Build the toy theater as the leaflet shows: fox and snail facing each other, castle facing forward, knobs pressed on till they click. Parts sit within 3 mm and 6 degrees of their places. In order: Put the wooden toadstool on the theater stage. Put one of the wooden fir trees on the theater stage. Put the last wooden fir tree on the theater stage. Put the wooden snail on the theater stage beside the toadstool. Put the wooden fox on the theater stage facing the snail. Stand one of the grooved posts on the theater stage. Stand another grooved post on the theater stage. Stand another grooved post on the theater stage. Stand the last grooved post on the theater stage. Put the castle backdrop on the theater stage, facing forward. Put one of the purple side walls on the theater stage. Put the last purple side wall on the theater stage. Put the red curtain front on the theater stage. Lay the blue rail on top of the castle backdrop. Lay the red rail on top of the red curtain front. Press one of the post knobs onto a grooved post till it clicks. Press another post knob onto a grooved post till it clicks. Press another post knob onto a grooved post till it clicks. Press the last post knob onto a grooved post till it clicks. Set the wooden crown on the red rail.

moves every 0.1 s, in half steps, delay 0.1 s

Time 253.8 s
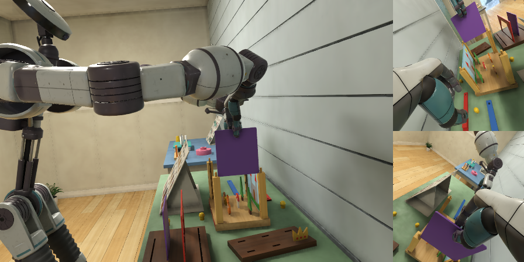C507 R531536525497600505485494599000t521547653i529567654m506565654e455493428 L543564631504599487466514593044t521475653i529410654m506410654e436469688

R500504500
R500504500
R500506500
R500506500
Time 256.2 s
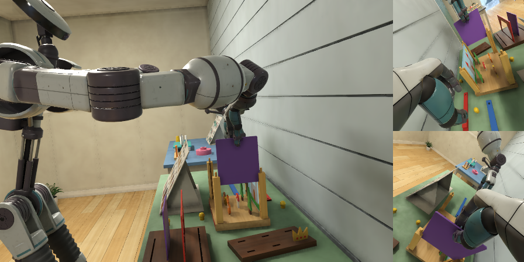C507 R531544525497600506485494599000t521547653i529567654m507565654e454496428 L543564631504599487466514593044t521475653i529410654m506410654e436469688

R500510498
R500512500
R500512500
R500512500
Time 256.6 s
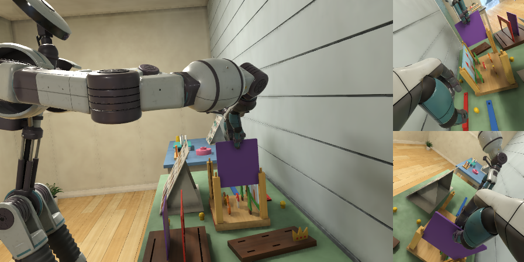C507 R531546524497600506485494599000t521547653i529567654m507565654e454497428 L543564631504599487466514593044t521475653i529410654m506410654e436469688

R498512500
R498512502
R500512500
R500512500
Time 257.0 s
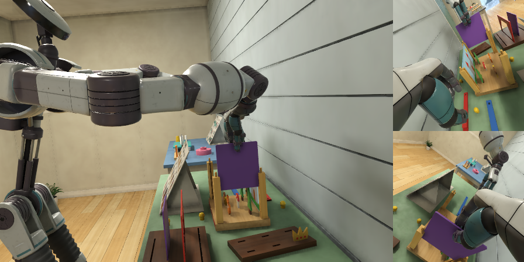C507 R531549525497600506485494599000t521547653i529567654m507565654e453499428 L543564631504599487466514593044t521475653i529410654m506410654e436469688

R500512500
R500512502e500498498
R500510500
R500510500
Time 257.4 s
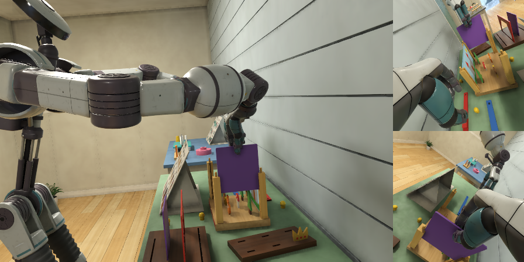C507 R531551525497600506485494599000t521547653i529567654m507565654e453500428 L543564631504599487466514593044t521475653i529410654m506410654e436469688

R498510500
R498514502
R498514500
R500514500
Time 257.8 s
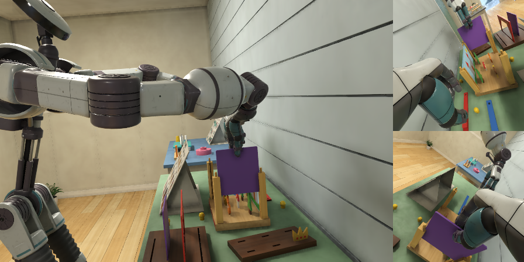C507 R531553525497600506485494599000t521547653i529567654m507565654e453500428 L543564631504599487466514593044t521475653i529410654m506410654e436469688

R500512500
R500512500
R500512500
R500512500
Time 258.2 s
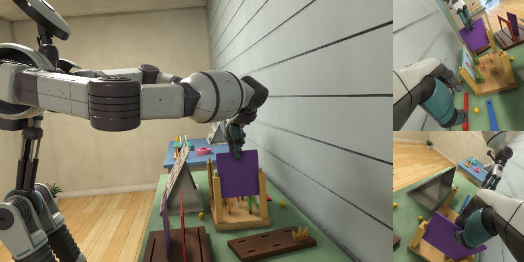C507 R531556525497600506485494599000t521547653i529567654m507565654e453502428 L543564631504599487466514593044t521475653i529410654m506410654e436469688

R498512500
R498512500
R498512500
R500512500
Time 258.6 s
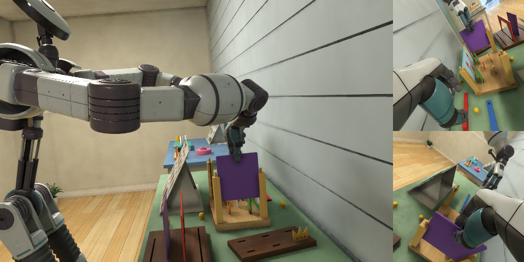C507 R531559525497600505485494599000t521547653i529567654m507565654e453503428 L543564631504599487466514593044t521475653i529410654m506410654e436469688

R500512500
R500512500t499511497m500495498
R500512500
R500512500
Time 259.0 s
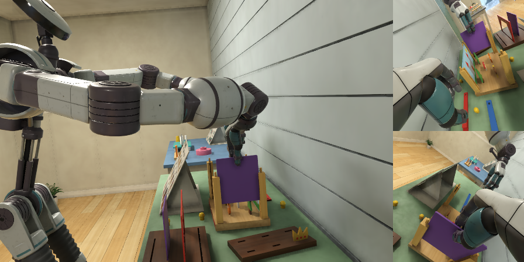C507 R531561525497600506485494599000t521547653i529567654m506565654e453504429 L543564631504599487466514593044t521475653i529410654m506410654e436469688

R502512500
R502512500
R500512500
R500512500
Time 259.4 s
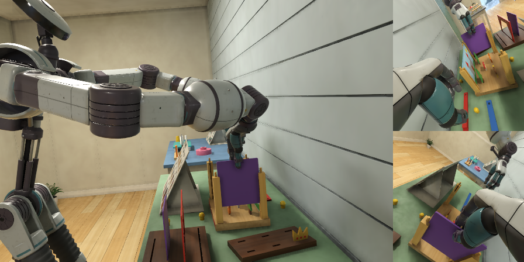C507 R531564525497600506485494599000t521547653i529568654m506565654e453505429 L543564631504599487466514593044t521475653i529410654m506410654e436469688

R500510500e500498500
R500510500
R500510500
R500512500
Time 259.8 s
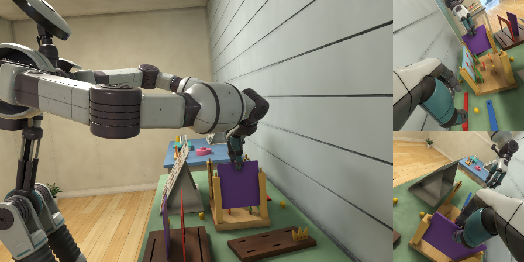C507 R531566525497600505485494599000t521547653i529568654m506565654e453506429 L543564631504599487466514593044t521475653i529410654m506410654e436469688

R500510500
R500510500
R500512500
R500512500
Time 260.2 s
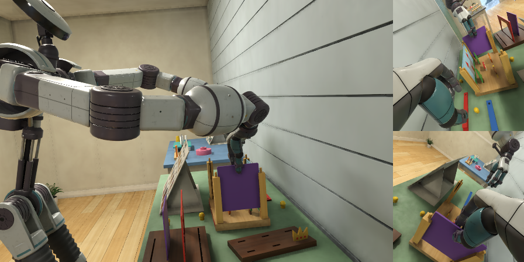C507 R531568525497600506485494599000t521547653i529568654m506565654e453507430 L543564631504599487466514593044t521475653i529410654m506410654e436469688

R500510500
R500512500
R500512500
R500512500
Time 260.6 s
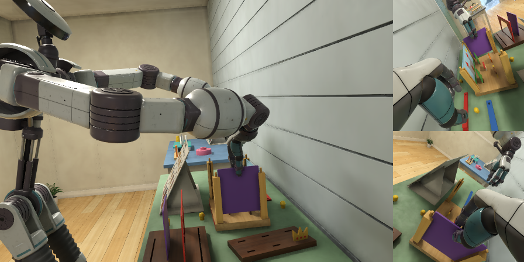C507 R531571525497600506485494599000t521547653i529568654m506565654e452508430 L543564631504599487466514593044t521475653i529410654m506410654e436469688

R500512500
R500514500
R500514498
R500512498
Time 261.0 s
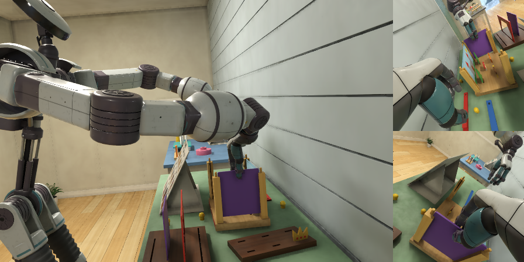C507 R531573525497600506485494599000t521547653i529568654m506565654e452509430 L543564631504599487466514593044t521475653i529410654m506410654e436469688

R500512500
R498512500
R498512500
R500510500
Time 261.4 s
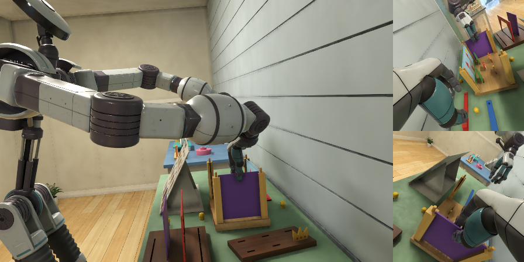C507 R531576525497600506485494599000t521547653i529568654m506565654e452511431 L543564631504599487466514593044t521475653i529410654m506410654e436469688

R500510502e502498502
R500510502
R500508500
R500500500
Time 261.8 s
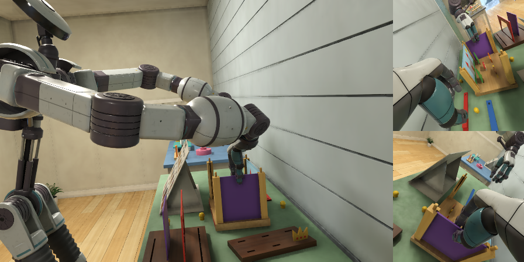C507 R531578525497600506485494599000t521547653i529568654m506565654e452511431 L543564631504599487466514593044t521475653i529410654m506410654e436469688

hold
Rt500511496
hold
hold
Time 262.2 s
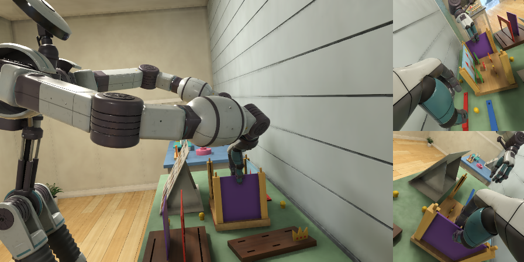C507 R531578525497600505485494599000t521547653i529568654m506565654e452511431 L543564631504599487466514593044t521475653i529410654m506410654e436469688

hold
Rt500506498i500496499m500497499
Rt500501500i500499500m500499500
Rt500499500i500501500m500501500
hold
Ri500501500m500501500
Rt500499500i500501500m500502500
Rt500496500i500505500m500505500
Rt500491500i500509500m500511500
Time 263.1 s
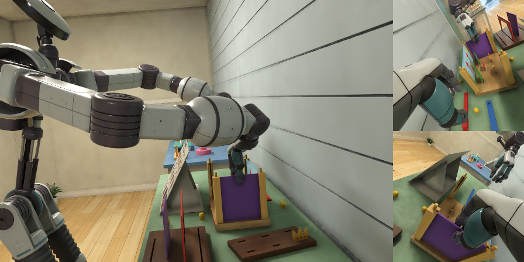C507 R531578525497600506485494599004t521544653i529570655m506568654e452511431 L543564631504599487466514593044t521475653i529410654m506410654e436469688

Ri500509500m500511500
Rt500496500m500507500
hold
hold
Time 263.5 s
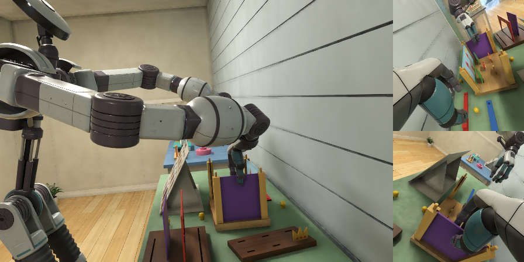C507 R531578525497600506485494599022t521537653i529579655m506579654e452511431 L543564631504599487466514593044t521475653i529410654m506410654e436469688

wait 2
R500496500
R498486500
R498472500
R500460498
R498448496500498500500
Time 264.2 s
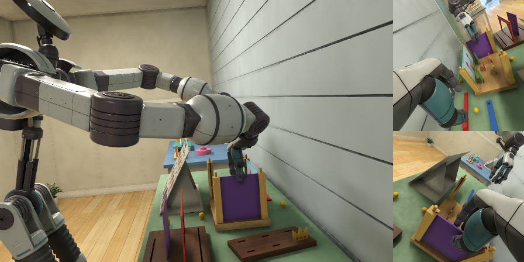C507 R531575525497600506485494599022t521537653i529579655m506579654e452510430 L543564631504599487466514593044t521475653i529410654m506410654e436469688

R494436494500496500500
R482438488500490500500
R467456477500476500500e494478482
R455478469500466500500
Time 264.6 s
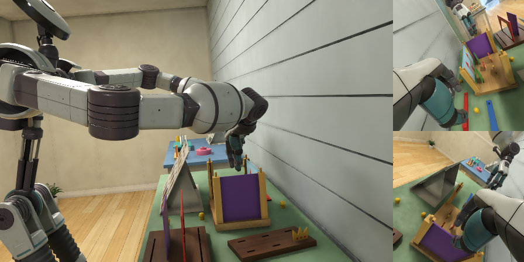C507 R529563524498600505481494598022t521537653i529579655m506579654e452506428 L543564631504599487466514593044t521475653i529410654m506410654e436469688

R453494467500462500500
R453498467498462500500
R453500467498462500500
R453498465498462500500e492492486
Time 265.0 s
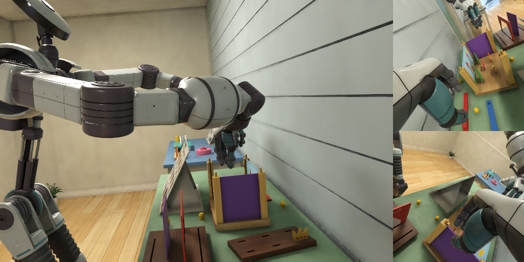C507 R520561517498600505458495591022t521537653i529579655m506579654e450504424 L543564631504599487466514593044t521475653i529410654m506410654e436469688

R453500463498462500500
R451500463498462500500
R449502463498462500500
R447502463498462500500
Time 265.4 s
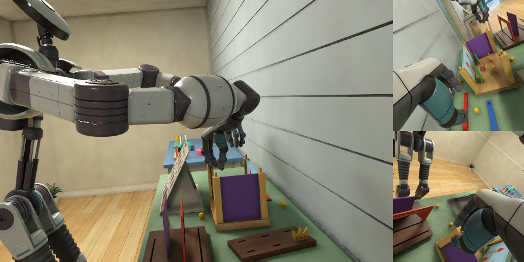C507 R511560510498600503436496577022t521537653i529579655m506579654e447503421 L543564631504599487466514593044t521475653i529410654m506410654e436469688

R447502463498462500500e486492482
R445504465498462500500
R447504465498462500500
R447506465498462502500
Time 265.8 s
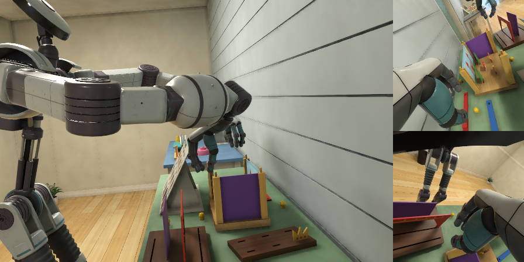C507 R500560503499600502418498558022t521537653i529579655m506579654e444502417 L543563631504599487466514593044t521475653i529410654m506410654e436469688

R449504467498462502500
R447506465498462500500e484492480
R443510461498462500500
R437516460498462500500
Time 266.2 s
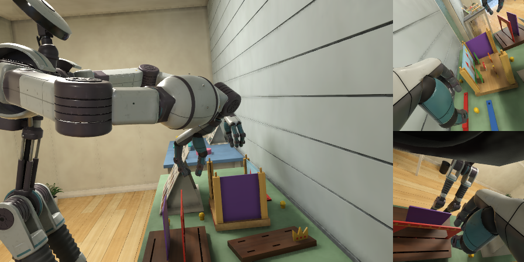C507 R490561496499600502406499534022t521537653i529579655m506579654e440501413 L543564631504599487466514593044t521475653i529410654m506410654e436469688

R429526458498464500500
R429536462500466500500
R437542468500470500500e469504475
R449546475498476500500
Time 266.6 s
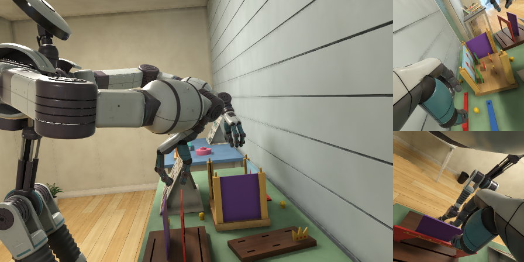C507 R476566488500600501400500510022t521537653i529579655m506579654e433502406 L543564631504599487466514593044t521475653i529410654m506410654e436469688

R460552483498484500500
R472552489498490502500
R484550496
R494542502500498500500
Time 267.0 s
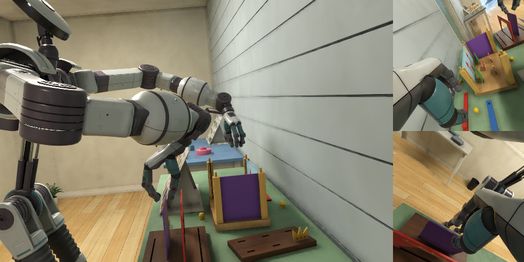C507 R467576484500600500400500497022t521537653i529579655m506579654e429504403 L543564631504599487466514593044t521475653i529410654m506410654e436469688

R500536502
R502528500
R502520500
R500512500
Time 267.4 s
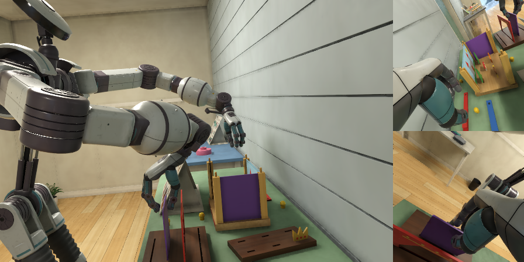C507 R467583484500600500400500496022t521537653i529579655m506579654e429507404 L543564631504599487466514593044t521475653i529410654m506410654e436469688

hold
R500502500
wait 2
Rt500504500i500497500m500497500
Rt500506500i500495500m500495500
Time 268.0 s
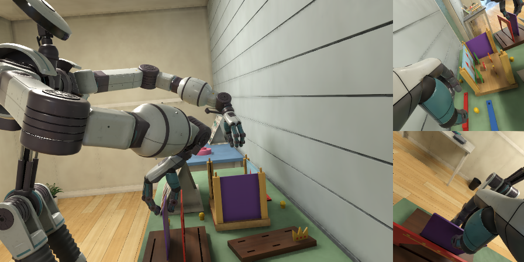C507 R467585484500600500400500496022t521537653i529579655m506579654e429508405 L543564631504599487466514593044t521475653i529410654m506410654e436469688

hold
Rt500505500i500495500m500495500
Rt500504500i501495500m500495500
Rt500504500i501495500m500495500
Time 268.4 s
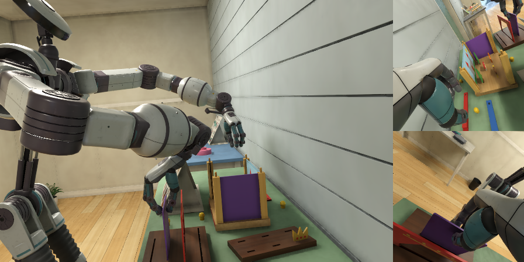C507 R467585484500600500400500496011t521543653i529574655m506574654e429508405 L543564631504599487466514593044t521475653i529410654m506410654e436469688

Rt500504500i500494500m500495500
Rt500505500i500495500m500495500
Rt500501500i500498500m499500500
Rt501506498i500497498m500499499
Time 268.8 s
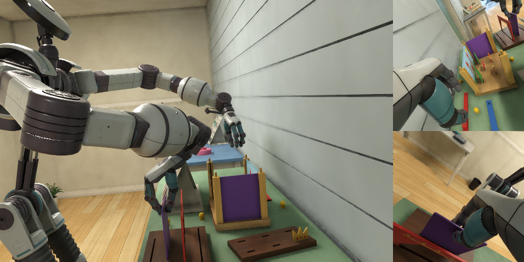C507 R467585484500600500400500496001t521546654i530568655m506568655e429508405 L543564631504599487466514593044t521475653i529410654m506410654e436469688

Rt501511496i499495497m500498498
Rt502513495i499492497m501496498
Rt501512496
Ri500491497m500495498
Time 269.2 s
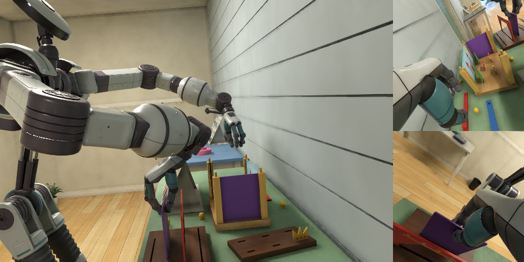C507 R467585484500600500400500496000t521548653i529568654m506569654e429508405 L543564631504599487466514593044t521475653i529410654m506410654e436469688

hold
Rt501512496i500492497
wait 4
R500490500
R500480500
R502468500e502482496
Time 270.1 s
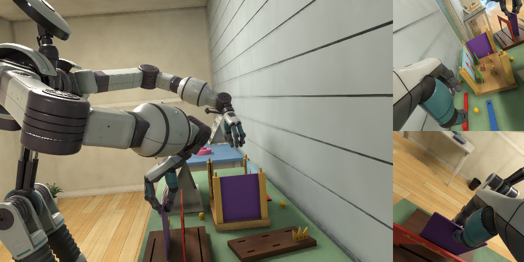C507 R467584484500600500400500496000t521548653i530567654m506568654e429508405 L543564631504599487466514593044t521475653i529410654m506410654e436469688

R502464500
R502454502
R500448500
R500436500
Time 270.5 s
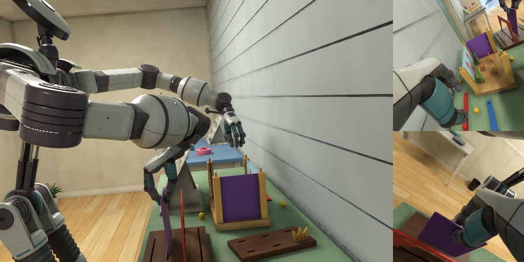C507 R467576484500600500400500496000t521548653i530567654m506568654e429505404 L543564631504599487466514593044t521475653i529410654m506410654e436469688

R498428500
R496424502e502468494
R498422500
R498420502e508448496
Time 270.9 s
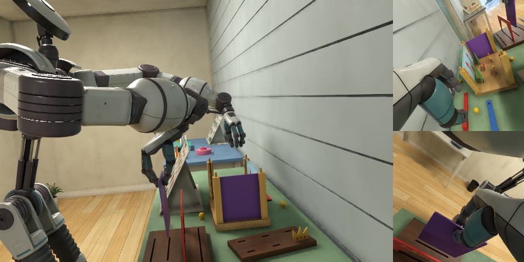C507 R467561484501600501400501496000t521548653i530567654m506568654e429500402 L543564631504599487466514593044t521475653i529410654m506410654e436469688

R500420502e508444498
R504416500e508442498
R506418500500502502500e506442500
R520426507500506502500
